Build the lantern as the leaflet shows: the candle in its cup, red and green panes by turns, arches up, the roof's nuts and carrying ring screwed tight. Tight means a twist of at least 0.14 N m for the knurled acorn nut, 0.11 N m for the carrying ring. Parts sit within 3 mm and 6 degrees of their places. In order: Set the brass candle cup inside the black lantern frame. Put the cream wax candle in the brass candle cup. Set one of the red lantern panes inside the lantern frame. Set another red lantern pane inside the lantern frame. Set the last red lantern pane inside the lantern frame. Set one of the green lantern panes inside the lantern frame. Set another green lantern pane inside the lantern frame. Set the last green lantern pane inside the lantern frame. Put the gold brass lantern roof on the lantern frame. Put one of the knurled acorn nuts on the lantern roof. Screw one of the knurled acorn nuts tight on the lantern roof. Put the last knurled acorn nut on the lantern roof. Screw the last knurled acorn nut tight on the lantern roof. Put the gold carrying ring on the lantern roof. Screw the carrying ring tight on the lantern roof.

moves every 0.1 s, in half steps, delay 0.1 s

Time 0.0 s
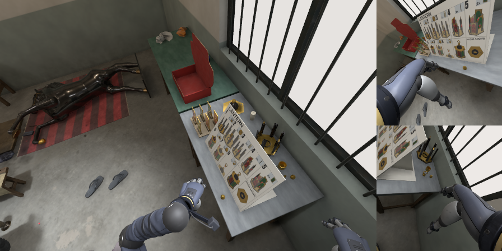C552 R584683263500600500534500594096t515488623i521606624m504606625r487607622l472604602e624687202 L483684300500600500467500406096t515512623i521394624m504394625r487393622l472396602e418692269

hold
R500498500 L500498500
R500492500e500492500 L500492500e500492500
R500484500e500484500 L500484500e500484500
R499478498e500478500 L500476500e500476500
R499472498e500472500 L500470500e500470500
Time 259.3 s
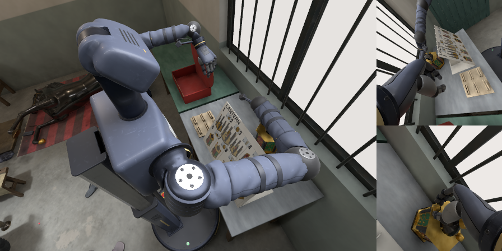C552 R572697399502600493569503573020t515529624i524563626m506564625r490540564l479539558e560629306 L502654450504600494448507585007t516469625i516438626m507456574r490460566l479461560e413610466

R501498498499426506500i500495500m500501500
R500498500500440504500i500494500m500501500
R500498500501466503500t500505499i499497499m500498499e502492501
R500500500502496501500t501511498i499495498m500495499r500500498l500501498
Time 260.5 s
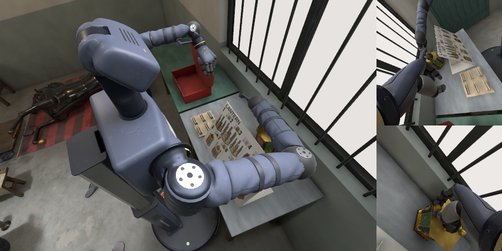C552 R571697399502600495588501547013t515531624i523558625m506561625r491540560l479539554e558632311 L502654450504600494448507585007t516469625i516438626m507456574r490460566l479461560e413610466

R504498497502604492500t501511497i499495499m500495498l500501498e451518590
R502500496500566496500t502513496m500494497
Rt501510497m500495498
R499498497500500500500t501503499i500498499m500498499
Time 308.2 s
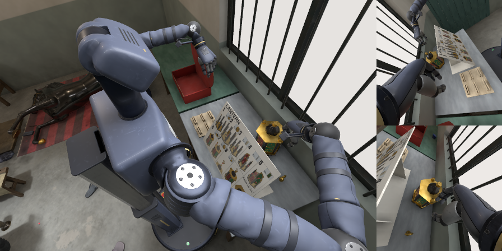C552 R580675351501600500496500600032t515523624i524571625m506570625r490540566l479539560e557621254 L502654450504600494448507585007t516469625i515438626m506456575r490460566l478461560e413610466

R512552417499442502500
R510574436499454502500e495518497
R504590458499468502500
R501600478500480500500
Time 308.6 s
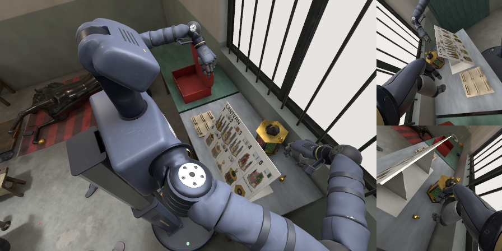C552 R583688335500600501459499591032t515523624i524571625m506570625r490540566l479539560e554624249 L502654450504600494448507585007t516469625i515438626m506456575r490460566l478461560e413610466

R500604491498490499500
R499602493498496499500
R498586495
R499564497
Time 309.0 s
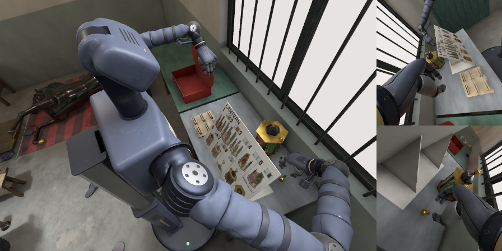C552 R583709333500600500452500588032t515523624i524571625m506570625r490540566l479539560e553633254 L502654450504600494448507585007t516469625i515438626m506456575r490460566l478461560e413610466

R499538497
hold
R500502500
hold
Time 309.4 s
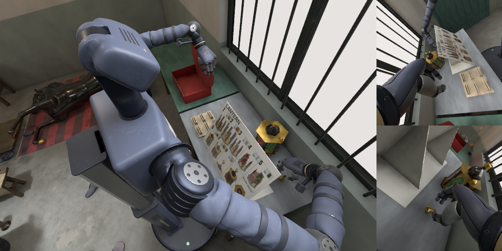C552 R583716333500600500452500588032t515523624i524571625m506570625r490540566l479539560e552638256 L502654450504600494448507585007t516469625i515438626m506456575r490460566l478461560e413610466

hold
R500516500
R501530498
R498538499e501512516
R500534500
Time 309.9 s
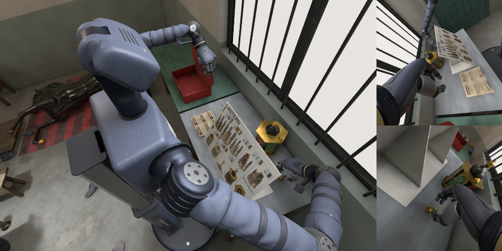C552 R583720332500600500452500588032t515523624i524571625m506570625r490540566l479539560e552639257 L502654450504600494448507585007t516469625i515438626m506456575r490460566l478461560e413610466

R502534501
R500536500
R500536500
R500530500t500503500i500497500m500496500
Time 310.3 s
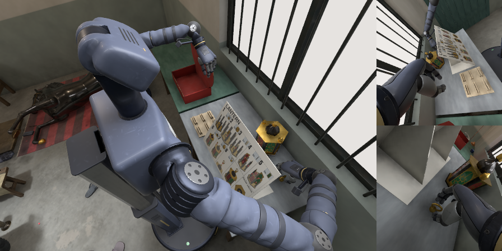C552 R583727333500600500452500588032t515523624i524571625m506570625r490540566l479539560e552643260 L502654450504600494448507585007t516469625i515438626m506456575r490460566l478461560e413610466

R500518500t500504500i500496500
R500508500i500496500m500495500
Rt500503500i500496500m500495500
Rt500503500i500496500m500495500
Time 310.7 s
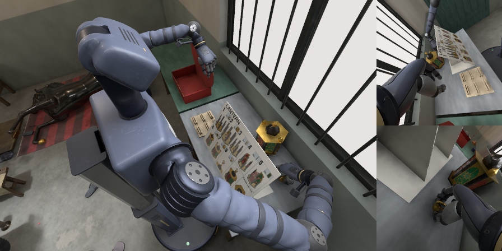C552 R583732333500600500452500588025t515527624i524567625m506566625r490540566l479539560e551645263 L502654450504600494448507585007t516469625i515438626m506456575r490460566l478461560e413610466

Ri500496500m500495500
Rt500503500i500496500m500495500
Rt500503500i500496500m500495500
Rt500498500i500495500m500501500
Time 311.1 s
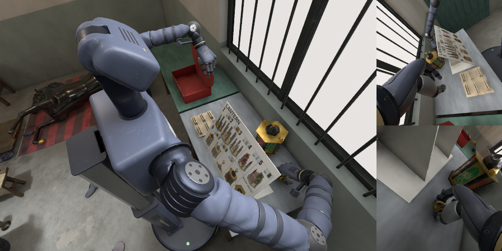C552 R583732333500600500452500588018t515529624i524563625m506561625r490540566l479539560e551645263 L502654450504600494448507585007t516469625i515438626m506456575r490460566l478461560e413610466

Ri500495500
Rt500505499i499499500m500497499
Rt501512498i499499499m500493498r500501498l500500497
R500498500t501510498i499500499m500495499r500500497
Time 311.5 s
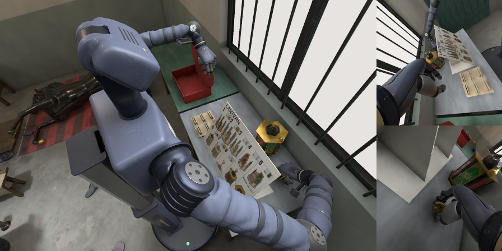C552 R583732333500600500452500588017t515527624i524559626m506561625r490540566l479539560e551645262 L502654450504600494448507585007t516469625i515438626m506456575r490460566l478461560e413610466

R500490500i500498498r500500497l501500497
R498480499t501509498i499496499m499495498r500500497l501501498
R497466501i499495499m499494497r500500497l501501498
R497456501l500500498
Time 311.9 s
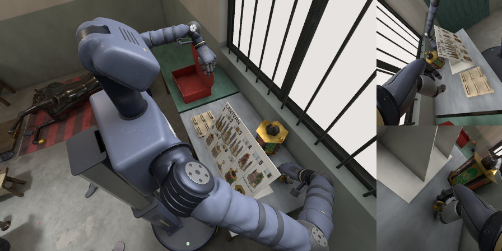C552 R583730333500600500452500588015t515530624i524561625m507560626r490540562l479540556e551644261 L502654450504600494448507585007t516469625i515438626m506456575r490460566l478461560e413610466

R498456499r500501497l500500498
R498464499t500510497l500500498
R499480502t500512497i500495498m500494498r500501497l500501498
Rt500513496i499494498m500493497l500501498
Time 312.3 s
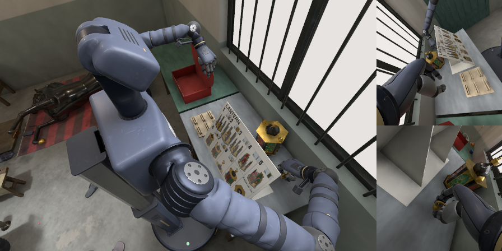C552 R582722332500600500452500588014t516530624i523560625m506559625r490541559l479540554e552640258 L502654450504600494448507585007t516469625i515438626m506456575r490460566l478461560e413610466

R500500500t501513496r500501498
Rl500501499
R500496500r500501499
R500482500500498500500r499501499
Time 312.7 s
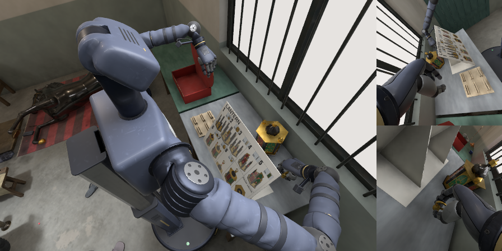C552 R582721333500600500452500588014t515531624i523560625m506559625r490542556l478541551e552640257 L502654450504600494448507585007t516469625i515438626m506456575r490460566l478461560e413610466

R501462503e508478493
R501436507500498500500e510464487
R499418515500496500500
R500408524499494502500
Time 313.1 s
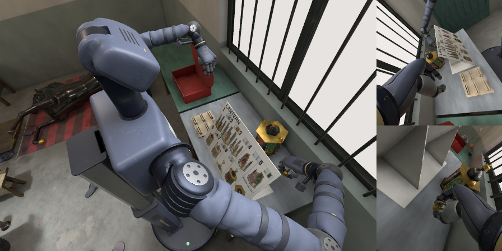C552 R582713334500600500451500587014t515531624i523560625m506559625r489543556l478542551e553635256 L502654450504600494448507585007t516469625i515438626m506456575r490460566l478461560e413610466

R499406535
R499412550500496500500
R499418564500494500500
R495426571e524476549
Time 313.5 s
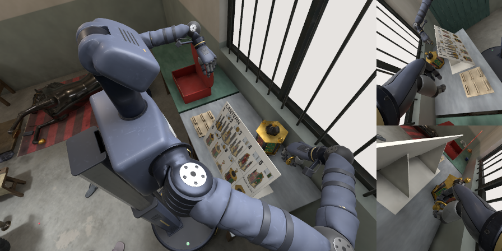C552 R582693341500600500449500586014t515531624i523560625m506559625r489543556l478542551e556629257 L502654450504600494448507585007t516469625i515438626m506456575r490460566l478461560e413610466

R491430575500496500500e524474553
R489436579500496500500t500510497i500495498m500494497r500501500e522478561
R488440583500496500500t500508498i500496499m500495498e520480569
R489452590
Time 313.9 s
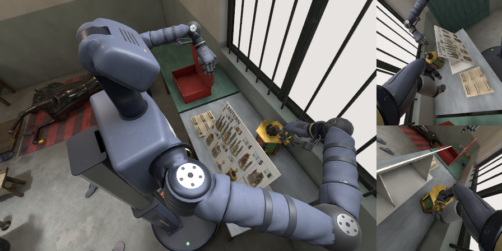C552 R581678357500600500445500584014t515531624i524560625m506559625r489543556l478542551e561624269 L502654450504600494448507585007t516469625i515438626m506456575r490460566l478461560e413610466

R490466592500498500500i499497499
R490484588
R490500577
R493516552t501510498i499496499m499494498
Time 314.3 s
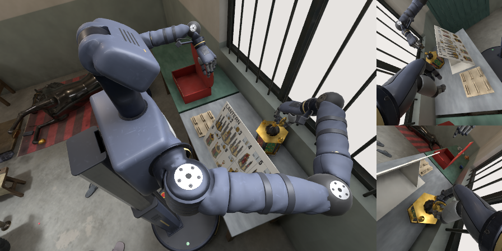C552 R579671374500600500444500583014t515530624i524560625m507559625r490543556l478542551e564622286 L502654450504600494448507585007t516469625i515438626m506456575r490460566l478461560e413610466

R497526525503500499500t501511497m499494497
R499520506
R500508500i499495498
hold
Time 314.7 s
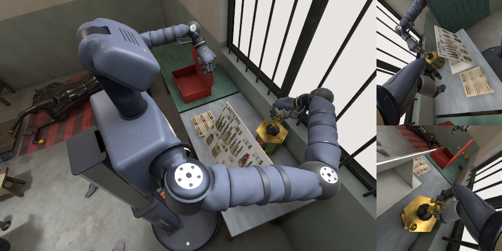C552 R578675383500600500444500583014t515531624i524560625m506559625r490543556l478542551e563624293 L502654451504600494448507585007t516469625i515438626m506456575r490460566l478461560e413610466

Rt500508498i500496499m500495498
hold
hold
R499506497
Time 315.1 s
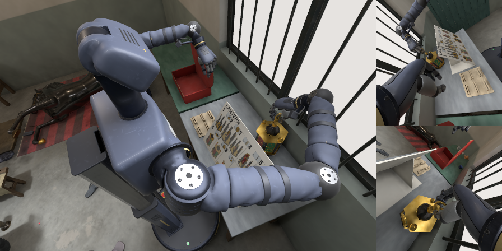C552 R578675383500600500444500583014t515530624i524560625m506559625r490543556l478542551e563625293 L502654450504600494448507585007t516469625i515438626m506456575r490460566l478461560e413610466

R500514496
R499518497
R500514500
R500508500
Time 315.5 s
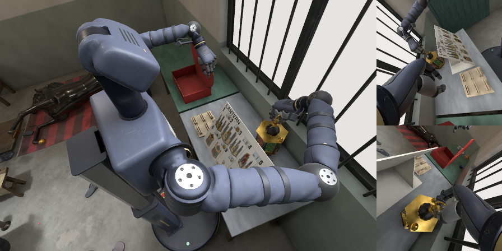C552 R578678383500600500444500583014t515530624i524560625m506559625r490543556l478542551e563626293 L502654450504600494448507585007t516469625i515438626m506456575r490460566l478461560e413610466

hold
hold
hold
hold
R498500499498538499500t501511497i498495498m500494497e504490469
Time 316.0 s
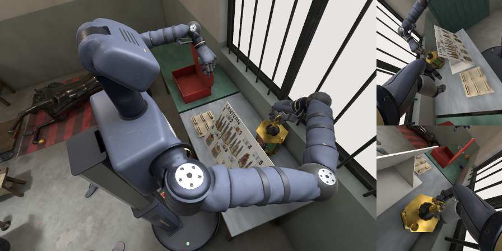C552 R578679383500600501444500583014t515530624i524560625m506559625r490543556l478542551e562626293 L502654450504600494448507585007t516469625i515438626m506456575r490460566l478461560e413610466

R501500498498576499500t501512496m500493497
R499500497500586500500t501514496i499494498m500493497e505476443
R499500497502578501500t502515496i499492498m500491497
R499500497502574501500t502517495i499491497m500490496
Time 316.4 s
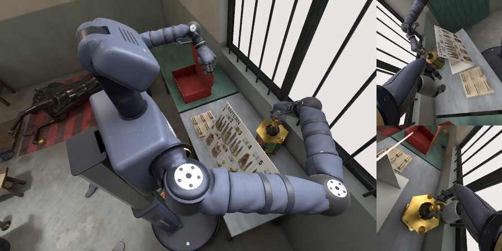C552 R578679383500600499490501600013t514531624i524560625m506559625r490543556l478542551e563623284 L502654450504600494448507585007t516469625i515438626m506456575r490460566l478461560e413610466

R498500499500574500500i498491497m499489496e500494482
R498500499498576499500
R499500497500578500500t503517494m499489495
R499502497500588500500
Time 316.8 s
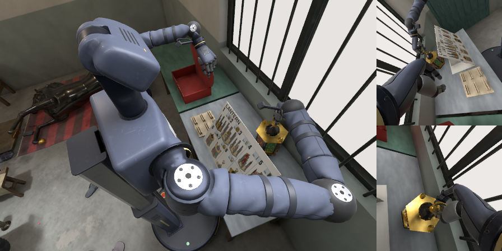C552 R578679383500600500543500590013t514532624i524560625m506559626r490543556l478542551e563621280 L502654450504600494448507585007t516469625i515438626m506456575r490460566l478461560e413610466

R498502499498598499500
R498500499498604499500e497516567
R498500499498606499500
R498500499498608499500
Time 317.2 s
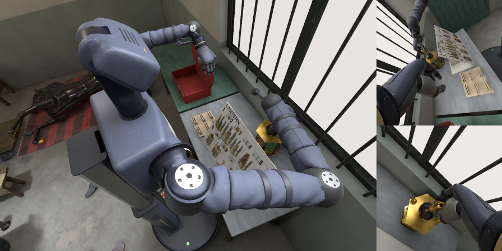C552 R578679382500600501592500540013t515531624i524560625m506559625r490543556l478542551e563625289 L502654450504600494448507585007t516469625i515438626m506456575r490460566l478461560e413610466

R498500499498608499500e480518599
R500500500498608499500
R498502499497608501500e472500597
R498502499497608501500e474468592
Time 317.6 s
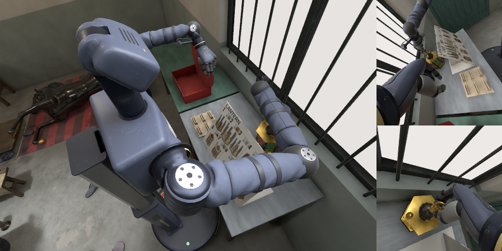C552 R578679382500600501593500463013t514531624i524559625m506558625r490543556l478542551e559629308 L502654450504600494449507585007t516469625i515438626m506456575r490460566l478461560e413610466

R500500500497602501500e475456586
R500498500498568499500
Rt503515496i499493498m500492497
Rt501506499i499497499m500497499
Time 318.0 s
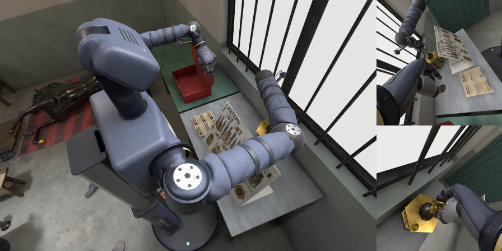C552 R578679382500600500556499417013t514531624i524559625m506558625r490543556l478542551e554623324 L502654451504600494449507585007t516469625i515438626m506456575r490460566l478461560e413610466

Rt500499500i500501500m500501500
R500500500t500498500i500502500m500502500
Rt500498500i500503500m500503500
Rt500497500i500504500m500504500
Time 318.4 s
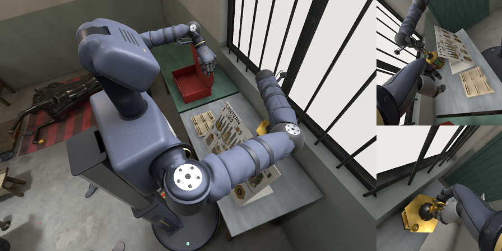C552 R578679382500600500556499417017t514528624i524561625m506560625r490543556l478542551e554624325 L502654450504600494448507585007t516469625i515438626m506456575r490460566l478461560e413610466

Rt501491500i500512500m500514500r500500503l500500502
Rt501493500i500510500r500498506l501498505
Rm500508500r500499504l501497504
Rr500498505l501498504
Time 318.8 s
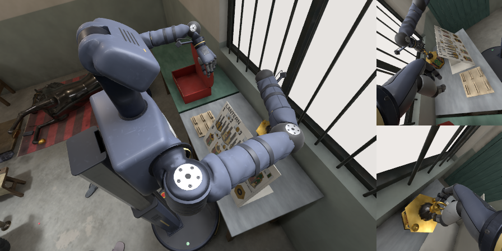C552 R578679382500600500556499417035t515522624i524571625m506572625r490542559l478541553e554624325 L502654450504600494448507585007t516469625i515438626m506456575r490460566l478461560e413610466

R500498500i500501500r500499504l500500503e502490501
R500488500r500498503e504480502
R500474500r500500502l500500502e505472498
R500464500r500500502e505466503
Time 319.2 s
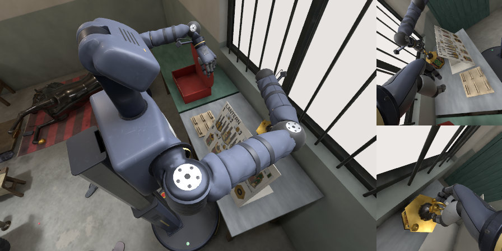C552 R578677382500600500557499418038t515520624i524573625m506573625r490540564l478540558e554622325 L502654450504600494448507585007t516469625i515438626m506456575r490460566l478461560e413610466

R500462500500496500500e506462501
R501474503500464500500e516438476
R502490501500424500500e527430453
R502498496499404502500e530448432
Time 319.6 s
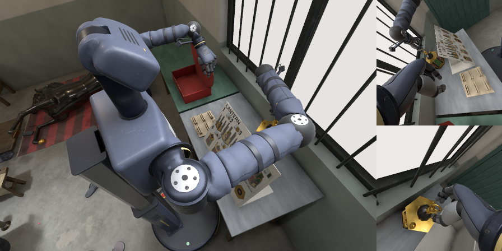C552 R578671383501600500571499429038t515520624i524573625m506573625r490540566l478539559e556612323 L502654451504600494448507585007t516469625i515438626m506456575r490460566l478461560e413610466

R498500495499398502500
R499500497501398503500
R500500500502398501500
R500500500500400500500
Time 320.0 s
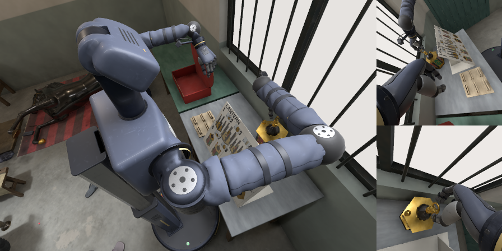C552 R578671383500600500600500496038t515520624i524573625m506573625r490540566l478539559e562604308 L502654450504600494448507585007t516469625i515438626m506456575r490460566l478461560e413610466

R498500499500400500500e511496410
R500498500502398501500
R501498498502400501500t500503500i500497500m500496500e502492426
R503498499502412501500t500505500i500495500m500495500e499482451
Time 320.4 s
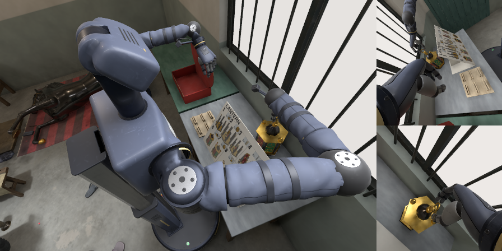C552 R577671383500600499575501566038t515520624i524573625m506573625r490540566l478539559e565604290 L502654450504600494448507585007t516469625i515438626m506456575r490460566l478461560e413610466

R503498499502424501500m500495500
R502498501501430503500t500504500i500495500m500500499
R501500503502434501500t500504500i500495500
R502500501502436501500i500495500
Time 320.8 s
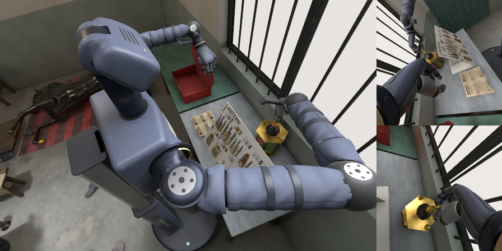C552 R578671383500600499528501596028t515526624i524567625m506570625r490540566l478539559e565601282 L502654450504600494448507585007t516469625i515438626m506456575r490460566l478461560e413610466

R501500498500436500500t500504500i500495500m500501500e501544503
R500498500500428500500t500504500i500495500e499572515
R500500500500418500500t500504500i500495500e496578531
R500502500502428501500t500504500i500495500
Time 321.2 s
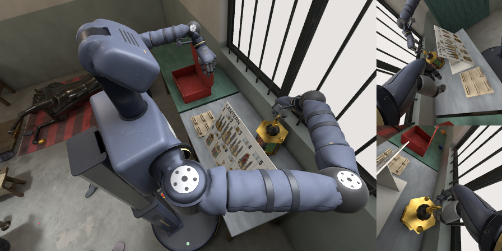C552 R578671383500600499479501598020t515531624i524561625m506571625r490540566l478539559e565611283 L502653450504600494448507585007t516469625i515438626m506456575r490460566l478461560e413611466

R497502501502462501500t500504500i500495500
Rt500504500i500495500
R499498497t500504500i500494500
R501498498500516500500t500504500
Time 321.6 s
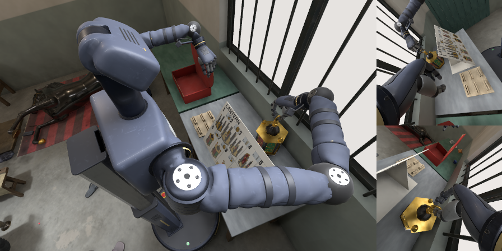C552 R577671383499600500455500589013t515535624i524555626m506571625r490540566l478539559e564618289 L502654451504600494448507585007t516469625i515438626m506456575r490460566l478461560e413610466

R503500499498548499500t500504500i499499499
R501502498498572499500t499500500i499497499
R498500499501578498500t500505498i498494498m500497500r500500499e502464463
R498498499503574499500t501512495i498491497m500493498r500500497l501500497
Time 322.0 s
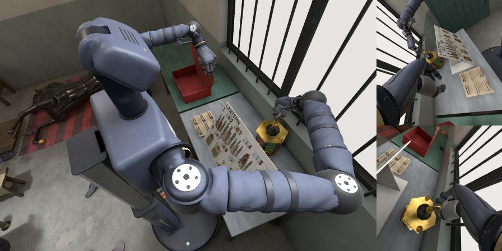C552 R578671383500600499491501600009t515538624i524552626m506571625r490540566l478539559e564615283 L502654450504600494448507585007t516469625i515438626m506456575r490460566l478461560e413610466

R498498499502572501500t502517493i497490496m500491497
R497498501500576500500t503515494m500494498r500500497
R499498502500578500500r500500497l501501498
R499498502500582500500i498491496l501501498
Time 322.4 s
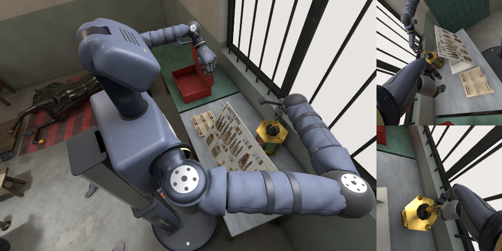C552 R578672382500600499544500590002t513541623i523550625m506567624r490540563l479539556e565609281 L502654450504600494448507585007t516469625i515438626m506456575r490460566l478461560e413610466

R499498502500594500500r500500497l500501498
R501498503500602500500l500500498
R501496503498606499500r500501497l500500498
R502496501498608499500e490510592
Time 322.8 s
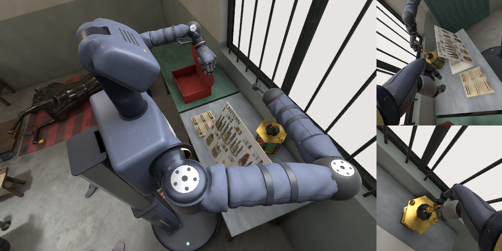C552 R578672382500600501591500541001t513541623i523549625m506566624r490540559l479540554e565611290 L502654450504600494448507585007t516469625i515438626m506456575r490460566l478461560e413610466

R502496501498608499500t505514495r500501498l500501498
R502496501498606499500e478512594
R500498500497606501500e474494594
R501498498497606501500t506515494i498492497r500501499l500501499e469466594
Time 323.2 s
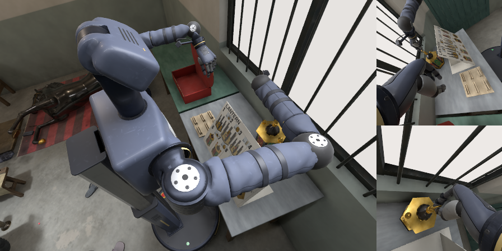C552 R577672383500600501594500466001t513541623i523549625m506566624r490541557l478541551e562614309 L502654450504600494448507585007t516469625i515438626m506456575r490460566l478461560e413610466

R501498498497606501500e465456589
R501496498500592500500e469466571
R501496498500552500500r499501499
R501496498499516502500t503509497i498494498m500498500r500501500
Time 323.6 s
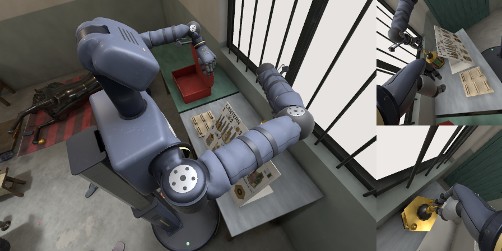C552 R577672383501600500551500414001t513541623i524549625m506566624r490542556l478542551e555608326 L502654451504600494448507585007t516469625i515438626m506456575r490460566l478461560e413610466

R502496496499498502500t501501500i500499500m500499500r500500501
R502496496501494503500t500499500i500501500m500501500r500499500
R501498498t500498500i501505501m500503500
Rt501498499i500505500m500505500
